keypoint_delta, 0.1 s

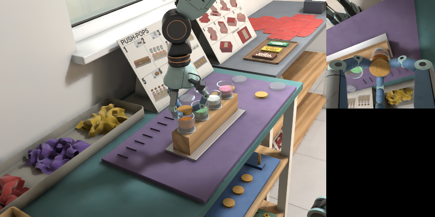R 7 506 885, 0 100 0, -100 0 -4, 39, tips 0 -31 132, 26 13 132, -20 10 133. Base. Camera 651, -5 48 87, 99 10 0

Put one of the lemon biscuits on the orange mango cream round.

R499511502483500498514500500t500509496i490493494m510493494
